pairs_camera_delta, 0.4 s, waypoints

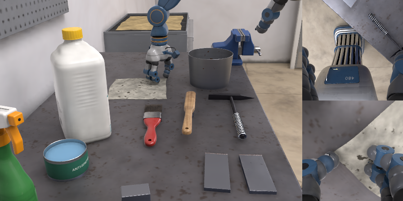R 33 -97 1165, 4 91 41, -73 30 -61, 36, tips 0 -30 116, 15 29 118, -15 29 118. L 285 -144 622, 3 91 40, -62 -30 73, 115, tips 0 72 116, 15 -71 117, -15 -71 117. Camera 408, -3 -91 -40

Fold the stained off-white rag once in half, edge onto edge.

R: position x=+1 y=+4 z=+2 rotation rx=-0.5 ry=-0.5 rz=+0.0 grip=+1 thumb thumb_x=+0 thumb_y=+0 thumb_z=+0 index index_x=+0 index_y=+0 index_z=+0 middle middle_x=+0 middle_y=+0 middle_z=+0 | L: position x=+0 y=+0 z=+0
